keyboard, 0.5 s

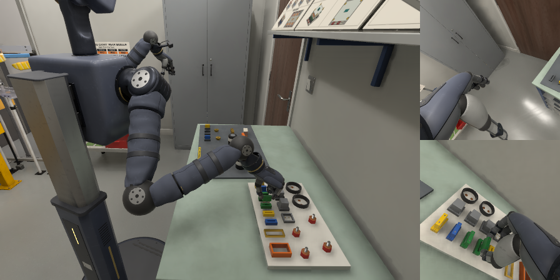R 200 502 568, 1 100 0, 100 -1 -2, 14, tips 15 25 124, 15 64 125, 7 45 63, -10 42 56, -22 42 51. L -245 233 1295, 0 100 0, -39 0 -92, 96, tips 15 12 123, 21 -106 124, 4 -106 125, -13 -107 122, -28 -104 102. Base. Camera 572, 0 45 89, 100 0 0

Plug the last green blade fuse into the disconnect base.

R> d1 f8 x14
